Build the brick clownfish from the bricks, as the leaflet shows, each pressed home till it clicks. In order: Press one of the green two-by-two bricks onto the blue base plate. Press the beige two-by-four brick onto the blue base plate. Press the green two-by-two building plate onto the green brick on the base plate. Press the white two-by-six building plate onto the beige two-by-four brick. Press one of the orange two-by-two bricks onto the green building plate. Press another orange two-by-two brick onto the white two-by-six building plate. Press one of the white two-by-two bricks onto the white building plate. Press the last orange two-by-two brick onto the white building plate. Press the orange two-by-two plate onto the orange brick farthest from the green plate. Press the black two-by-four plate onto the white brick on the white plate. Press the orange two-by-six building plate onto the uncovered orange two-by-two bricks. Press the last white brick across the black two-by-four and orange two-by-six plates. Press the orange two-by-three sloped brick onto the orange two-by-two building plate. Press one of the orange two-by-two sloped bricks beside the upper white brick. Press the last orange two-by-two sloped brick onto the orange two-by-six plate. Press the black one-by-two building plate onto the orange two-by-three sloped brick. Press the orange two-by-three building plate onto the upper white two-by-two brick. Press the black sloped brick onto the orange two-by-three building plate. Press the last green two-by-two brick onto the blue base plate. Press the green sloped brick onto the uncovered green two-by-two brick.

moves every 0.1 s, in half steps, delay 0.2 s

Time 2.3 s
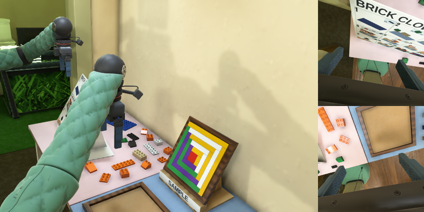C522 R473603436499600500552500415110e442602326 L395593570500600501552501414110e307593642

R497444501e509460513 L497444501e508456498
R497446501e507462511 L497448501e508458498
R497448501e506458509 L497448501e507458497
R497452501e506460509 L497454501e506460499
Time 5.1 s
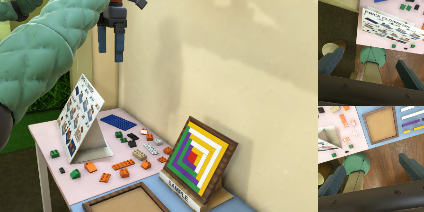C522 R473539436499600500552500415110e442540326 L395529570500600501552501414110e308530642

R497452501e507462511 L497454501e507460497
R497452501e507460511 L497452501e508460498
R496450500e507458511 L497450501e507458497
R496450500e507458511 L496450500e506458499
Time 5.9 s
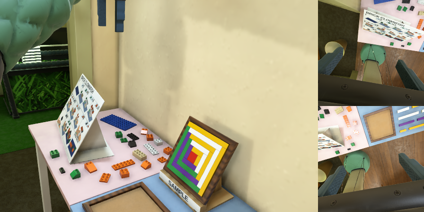C522 R473521436499600500552500415110e442520326 L395510570500600501552501414110e308511642

R496480500e507490511 L496482500e507488500
R497484501 L497486501
hold
hold
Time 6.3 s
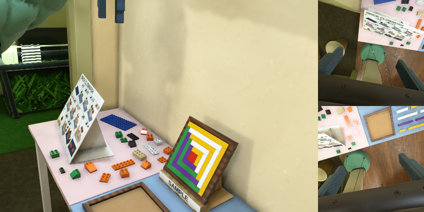C522 R473516436499600500552500415110e442514326 L395506570500600501552501414110e307505643

R496496500
hold
hold
B500499500
B501495499
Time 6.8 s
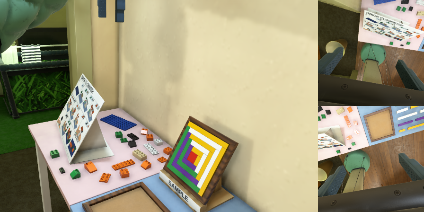C522 R473516436499600500552500415110e442513326 L395505570500600501552501414110e307504643

B501489497
B502483496
B503478495
B504471493
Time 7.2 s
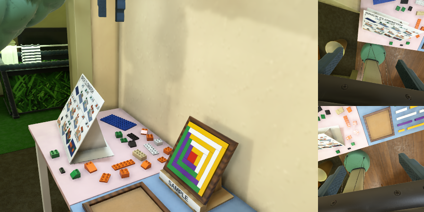C522 R474515434499600500552500415110e443513323 L396505569500600501551501414110e309504641

B504466492
B505460491
B506456490
B506452489
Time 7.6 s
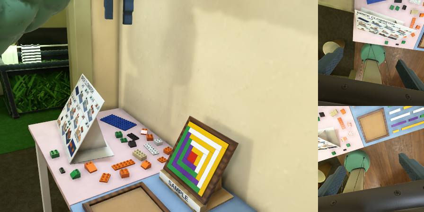C522 R481516422499600500550500414110e447513312 L406506558500600501550501413110e320504632

B506448488
B506446487
B507443486
B507442487
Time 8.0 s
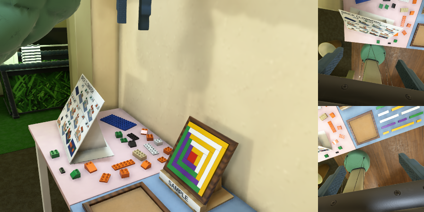C522 R492516401499600500548500412110e455513292 L421505539500600501547501412110e337504615

B507442487
L495498502 B507441486
B507443486
B507444487
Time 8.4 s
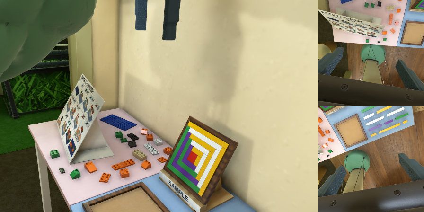C522 R505516373499600500544500410110e463513267 L439505514500600501544501410110e358504594

B507445487
B506449488
B506452489
B506456490
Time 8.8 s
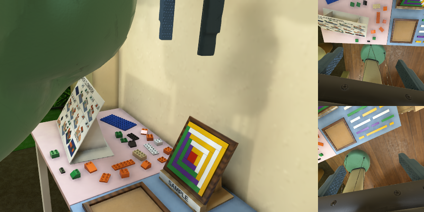C522 R516516347499600500541500409110e471513242 L456505490500600501540501409110e377504574

B505461490
B504465491
B503471493
B503476495
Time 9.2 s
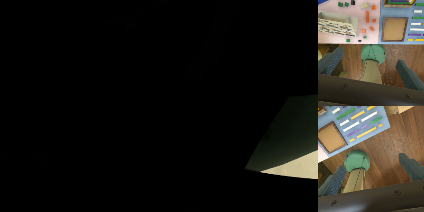C522 R524516326499600500538500408110e476513222 L468505471500600501538501407110e392504556

B502482496
B501489497
hold
hold
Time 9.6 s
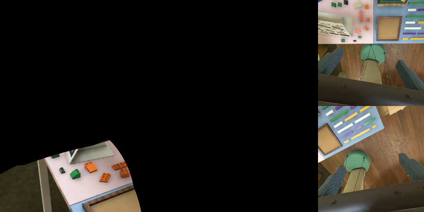C522 R528516314499600500537501407110e479513211 L475505460500600501536501407110e400504547

hold
Le510492496
Le500466500
Re506498507 Le489450506
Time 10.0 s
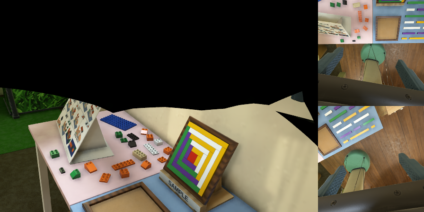C522 R528516313499600500536500407110e479513210 L475505459500600501536501407110e401504546

Le482446508
Le480448507
Le483448504
Le484444502
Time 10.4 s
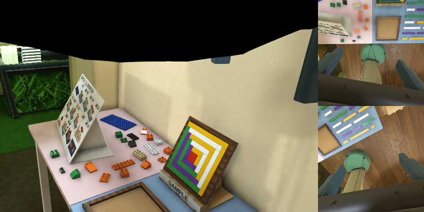C522 R529516312499600500536500407110e478513209 L476505458500600502536502407110e398495547

Le485446500
Le488446497
Le491452496
Le489450496
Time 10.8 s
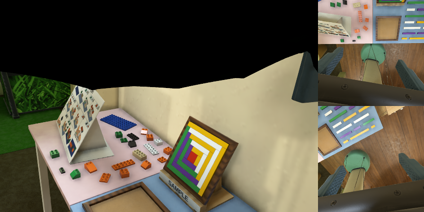C522 R529516313499600500536500407110e478513210 L476505459500600501536502407110e393483548

Le487446495
Le488448493
Le491448490
Le494450489
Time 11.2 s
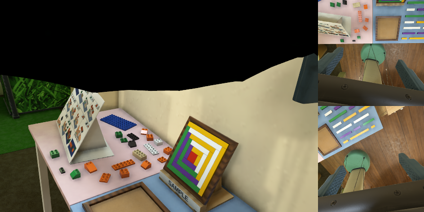C522 R529516312499600500536500407110e478513209 L476506458500600502536502407110e389472548

Le494450487
Le495448485
Le493448484
Le494446483
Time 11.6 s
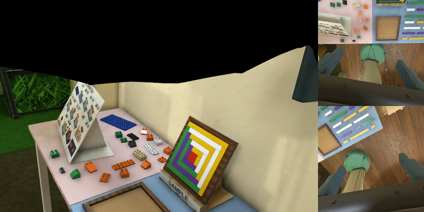C522 R529516312499600500536500407110e478513210 L476505459500600501536501407110e385460546

Le497448480
Le497448480
Le498448478
Le497446475
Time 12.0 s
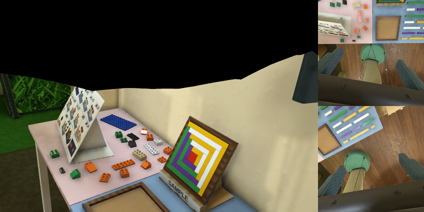C522 R529516312499600500536500407110e478513210 L476505458500600501536501407110e381449543

Le499446471
Le499444470
Le500442468
Le501442466
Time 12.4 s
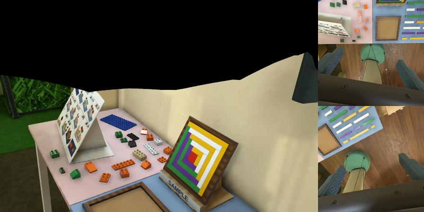C522 R529516312499600500536500407110e478513210 L476506458500600501536501407110e378438539

L496498500e502444464
Le505446461
Le505448461
hold
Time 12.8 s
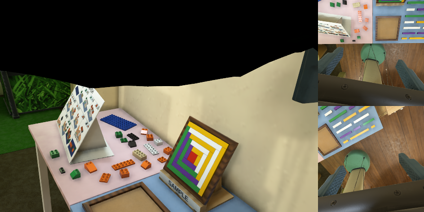C522 R529516312499600500536500407110e478513210 L476505458500600501536501407110e375426533

hold
hold
L496500505500500500460
L489510506500500500460e514520512
